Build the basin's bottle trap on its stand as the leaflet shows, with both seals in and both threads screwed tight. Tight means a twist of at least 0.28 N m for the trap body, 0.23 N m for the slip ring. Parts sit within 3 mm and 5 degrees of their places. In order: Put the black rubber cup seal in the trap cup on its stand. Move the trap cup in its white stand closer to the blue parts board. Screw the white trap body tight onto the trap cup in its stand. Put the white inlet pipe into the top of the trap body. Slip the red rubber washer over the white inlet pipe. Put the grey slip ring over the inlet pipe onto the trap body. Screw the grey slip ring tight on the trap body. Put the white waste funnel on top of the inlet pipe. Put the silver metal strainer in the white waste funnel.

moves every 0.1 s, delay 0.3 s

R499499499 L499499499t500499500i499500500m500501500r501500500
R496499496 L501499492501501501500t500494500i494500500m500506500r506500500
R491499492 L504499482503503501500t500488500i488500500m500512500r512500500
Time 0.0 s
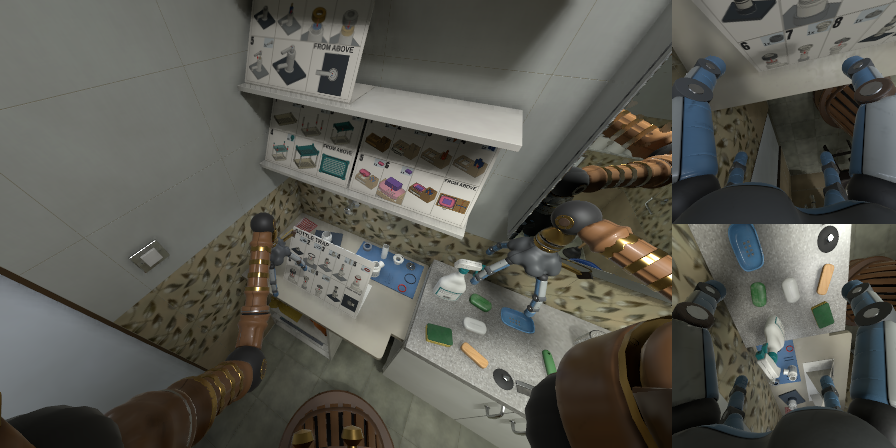C547 R639663340500600500400500495195t500390679i609500679m500609679r391500679e667590239 L438708378500600500600500505196t500610679i610500679m500390679r390500679e439670279 E497547

R487499488 L508500470505506502500t500489500i488500500m500512500r512500500
R485498485 L512501461507508504500t500492500i489500500m500511500r511500500
R482498483 L514503454508509505500t500495500i489500500m500511500r511500500
R480499482 L515504450508510506500t500495500i489500500m500511500r511500500
R480500483 L515504448508511506500t500494500i489500500m500511500r511500500
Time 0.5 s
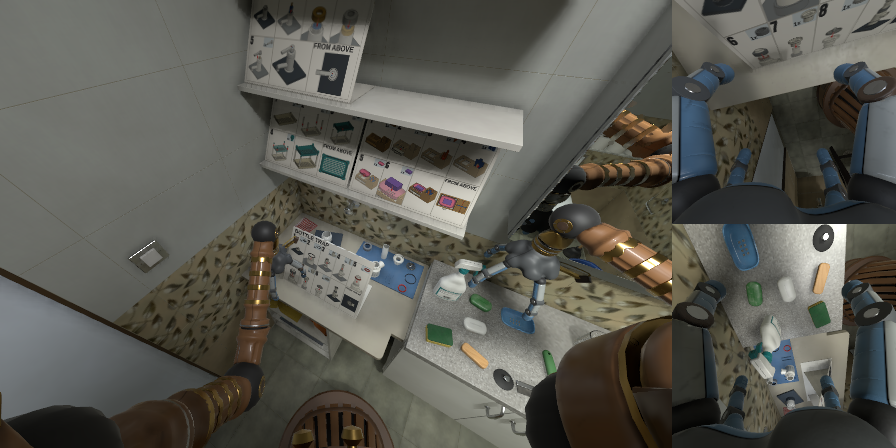C547 R636663336500600500400500495195t500390679i609500679m500609679r391500679e667591237 L441707369497600506600503499175t500597679i597500679m500403679r403500679e439673270 E497547

R481500484 L516503448508511506500t500492500i489500500m500511500r511500500
R483499485 L515503452507509507500t500492500i489500500m500511500r511500500
R485498486 L513503458506508506500t500491500i488500500m500512500r511500500
R486498489 L510502466504507505500t500491500i488500500m500512500r512500500
R487499491 L507501473503505504500t500491500i488500500m500512500r512500500
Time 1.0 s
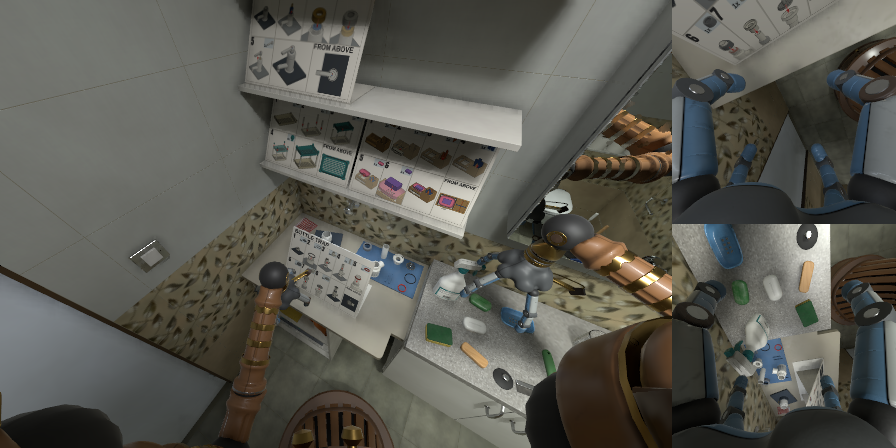C547 R626663329500600500400500495195t500390679i609500679m500609679r391500679e666593233 L449709343489597523597516481147t500587679i580500679m500420679r420500679e437678235 E497547

R491500493 L504500483502503502500t500491500i488500500m500512500r512500500
Lt500491500i488500500m500512500r512500500
R498499499 Lt500489500i488500500m500512500r512500500
Lt500488500i488500500m500512500r512500500
L499500499t500488500i489500500m500511500r511500500
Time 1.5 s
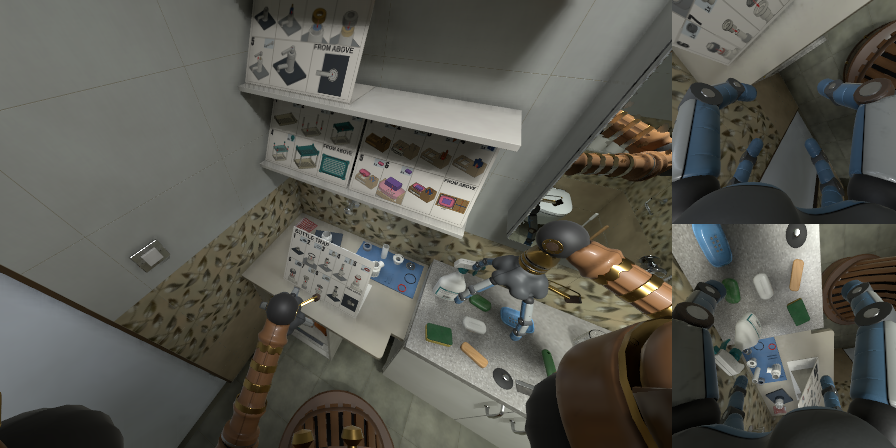C547 R620663324500600500400500495195t500390679i609500679m500609679r391500679e665594231 L453709330485594531593524473115t500573679i562500679m500438679r438500679e433675214 E497547

Lt500487500i494500500m500506500r506500500
Lt500487500i496500500m500504500r504500500
R498498497 L498500497t500496499i492500498m500508498r508500498
R498498497 Lt500498500i499500500m500501500r501500500
Lt500497499i498500499m500502499r502500499
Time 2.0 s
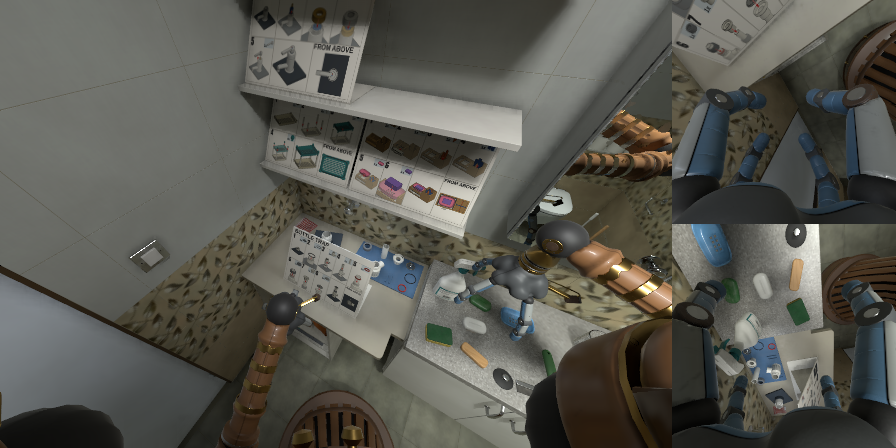C547 R620663324500600500400500495195t500390679i609500679m500609679r391500679e665594231 L453709330485594530593524473081t500553679i547500679m500453679r453500679e433675214 E497547

L499499499t500488497i489500496m500511496r512500496
Lt500497500i502500500m500498500r498500500
hold
B501500496
B502500488
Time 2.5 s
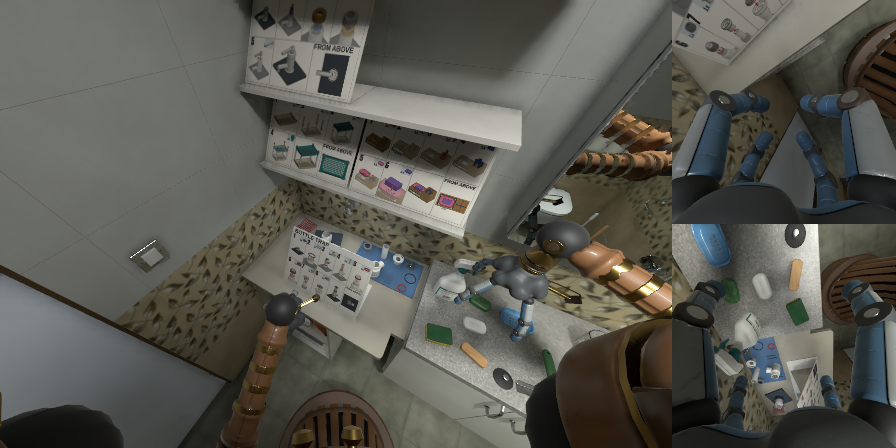C547 R620663324500600500400500495195t500390679i609500679m500609679r391500679e665594230 L453709329485594530593524473061t500542677i538500676m500462676r462500676e433675214 E497547

B503499478
B504499469
B506499460
R499499498 B508499451
B509498443
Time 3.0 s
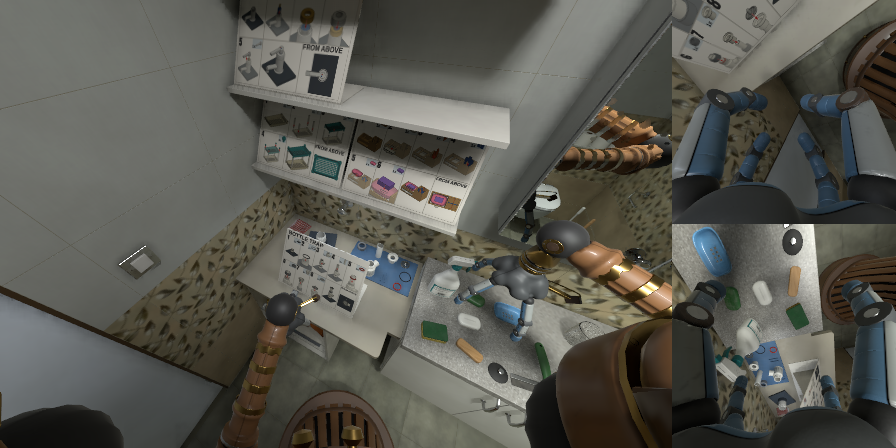C547 R620663324500600500400500495195t500390679i609500679m500609679r391500679e666594232 L453709329485594530593524473071t500546679i545500678m500455678r454500678e434675212 E497547

L499500499 B509498437
B510498431
B511498426
B511497423
B511497421
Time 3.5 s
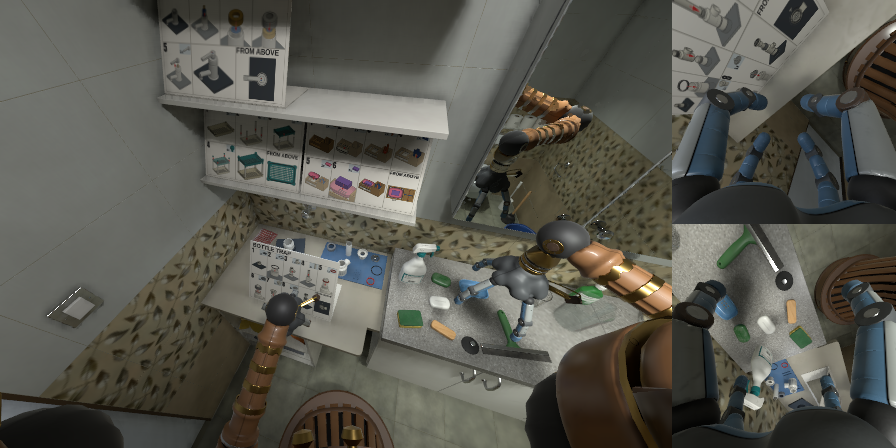C547 R620663324500600500400500495195t500390679i609500679m500609679r391500679e665594230 L453710329485594530593524473071t500546679i545500678m500455678r454500678e433675213 E497547

B512497419
B512497419
B512497422
B511498425
B511498428
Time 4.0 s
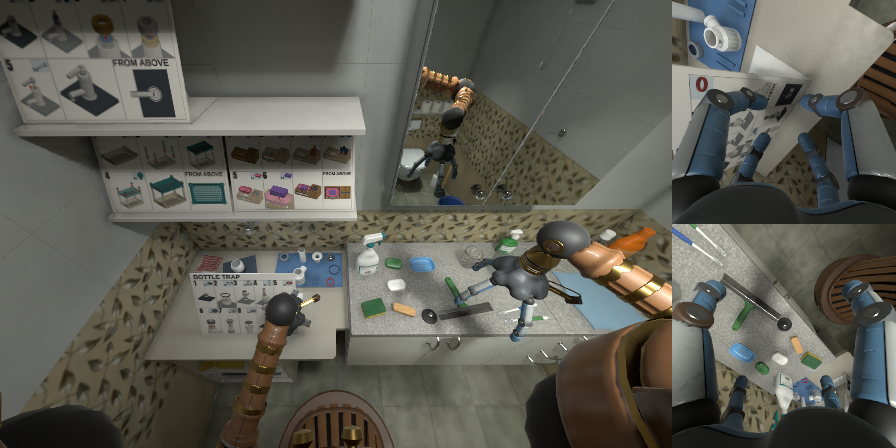C547 R620663324500600500400500495195t500390679i609500679m500609679r391500679e665594235 L453709329485594530593524473071t500546679i545500678m500455678r454500678e433675211 E497547

B510498433
B509498440
B507498447
B507499455
B506499463
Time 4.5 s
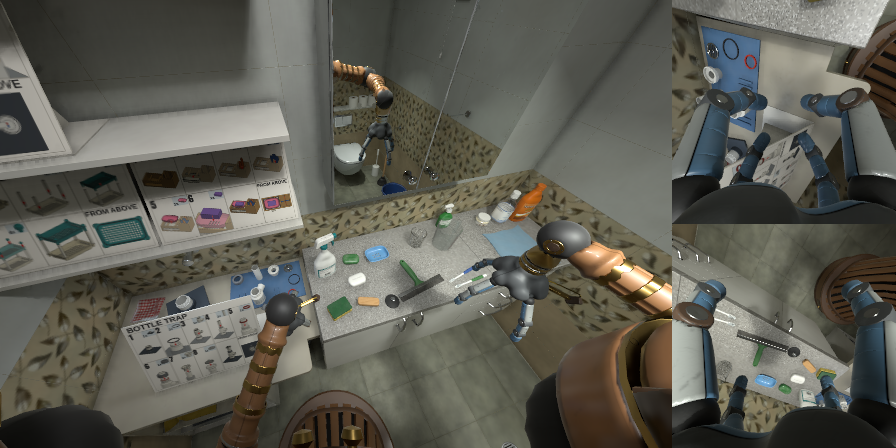C547 R620663324500600500400500495195t500390679i609500679m500609679r391500679e665594233 L453709329485594530593524473071t500546679i545500678m500455678r454500678e433675211 E497547

B504499473
B502500483
B501500492
hold
hold
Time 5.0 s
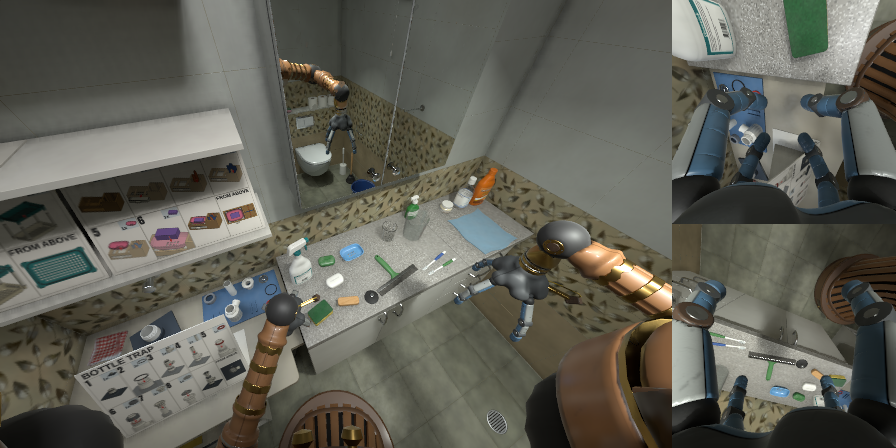C547 R620663324500600500400500495195t500390679i609500679m500609679r391500679e665594231 L453709329484594530593524473071t500546679i545500678m500455678r454500678e433675213 E497547

hold
E501500
E516503
E545509
E579516
E603521
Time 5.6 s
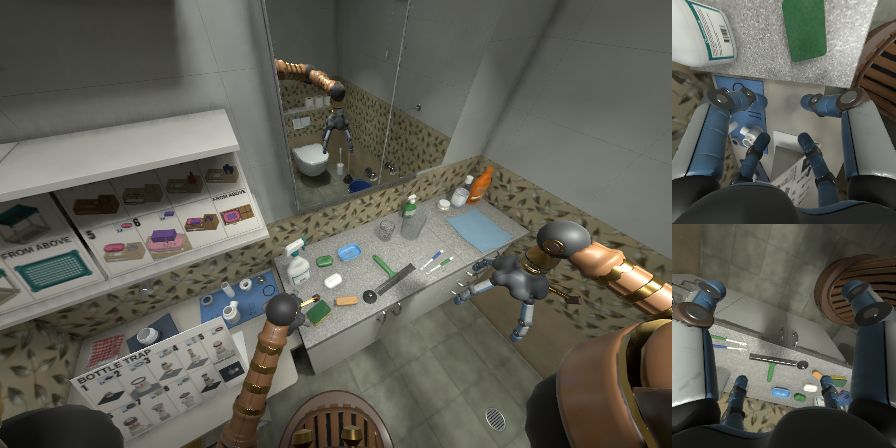C547 R620663323500600500400500496195t500390679i609500679m500609679r391500679e665594230 L453709329485594530593524473071t500546679i545500678m500455678r454500678e433675214 E497547

E611522
E598520
E567514
hold
hold
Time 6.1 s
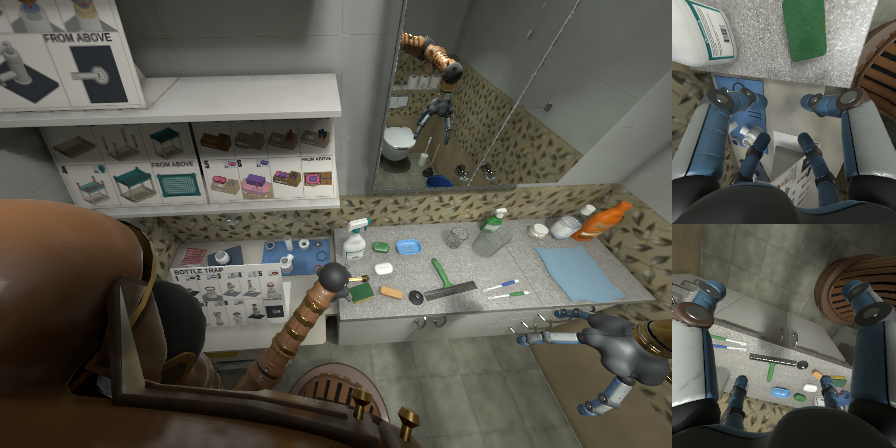C552 R649661262500600500408500540195t500390679i609500679m500609679r391500679e649592158 L502708340500594534572524435071t500546679i545500678m500455678r454500678e433673245 E523552

hold
hold
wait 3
R498496500e500497500 L498497500e501497501
R498489500e500491500 L498490500e501490501
R498481500e500483500 L499482500e501483501
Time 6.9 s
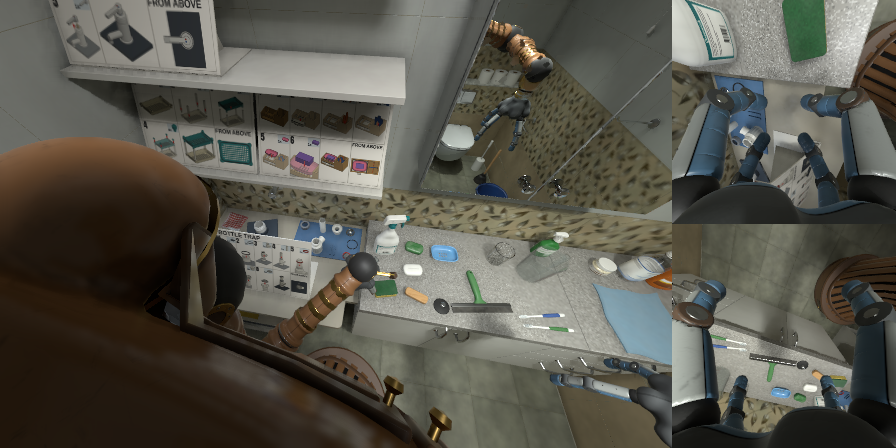C554 R653660236500600500416500555195t500390679i609500679m500609679r391500679e634591134 L521707339506594534560524423071t500546679i545500678m500455678r454500678e437673257 E533554

R498475499e500478500 L499476499e502480501
R498473499e500476499 L498473499e502480502
R499475500e500478500 L498475500e502480502
R499479500e500480500 L499479500e501480501
R499480500e500480500 L499481500e501480501
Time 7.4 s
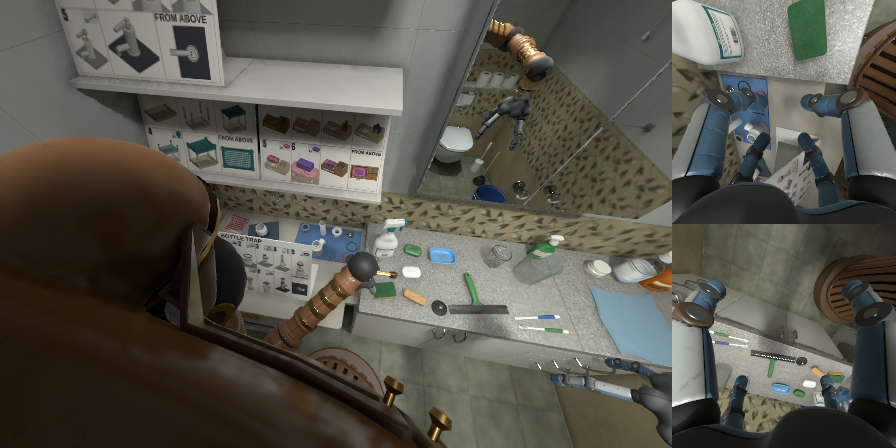C554 R653659236500600500416500555195t500390679i609500679m500609679r391500679e634592134 L521706339506594534560524423071t500546679i545500678m500455678r454500678e437674257 E533554

R498480500e499481500 L499481500e500480500
R498485500e498483500 L498486500e499479499
L498494499
R498498499
hold
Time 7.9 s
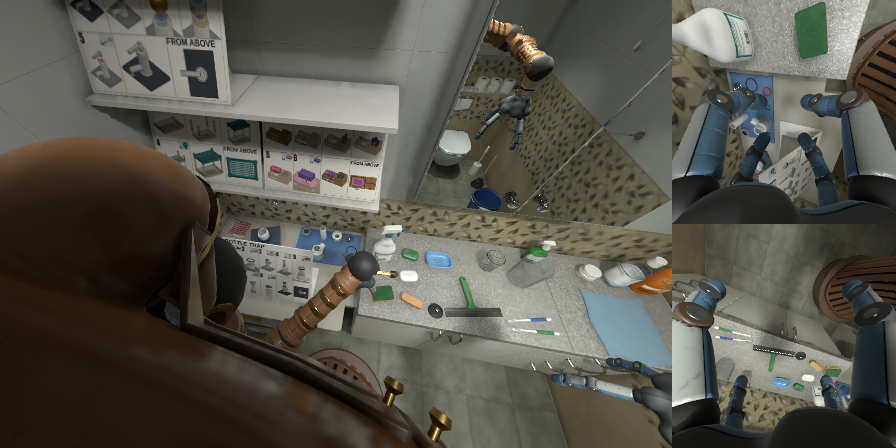C554 R653659236500600500416500555195t500390679i609500679m500609679r391500679e635592134 L521706339506594534560524423071t500546679i545500678m500455678r454500678e437674257 E533554

hold
hold
L498506508499506502500
L498513517498512504500
L498520526497517506500
